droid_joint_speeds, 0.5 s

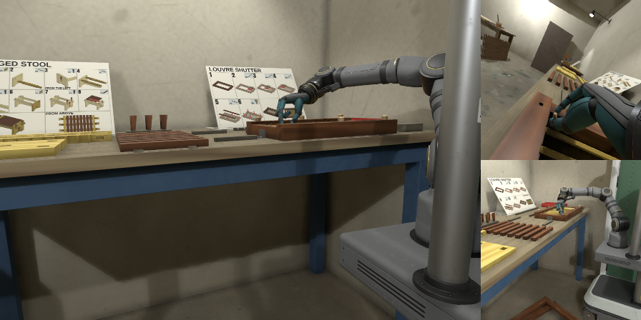R joints -133 -44 -100 83 15 73 -61, 431 190 844, -31 35 -89, 10 94 34, 6, tips 13 26 105, 13 52 106, 5 37 62. Torso joints 255. Base. Camera -389 582 893, 94 -29 -17, -30 -95 -2

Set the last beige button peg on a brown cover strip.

[0.01, 0.00, 0.00, 0.01, 0.00, 0.00, 0.00, 1.00, 0.000, 0.015, 0.002, 0.000, -0.012, 0.002, 0.000, 0.000, 0.000, 0.000, 0.000, 0.000, 0.000]
